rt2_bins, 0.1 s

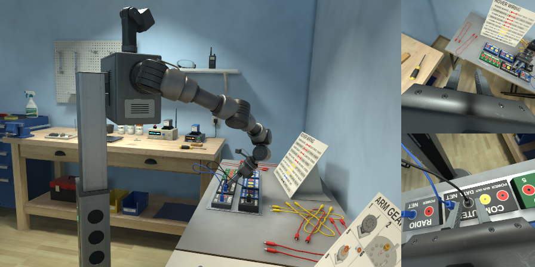R 495 -155 59, -52 43 -74, 64 77 0, 32. L 474 365 426, 64 -29 -71, -42 -91 0, 32. Base. Camera -254 -1246 513, 46 87 -16, 89 -46 3

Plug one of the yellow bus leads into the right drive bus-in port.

0 135 122 138 128 128 128 181 128 128 128 128 128 128 180 128 128 128
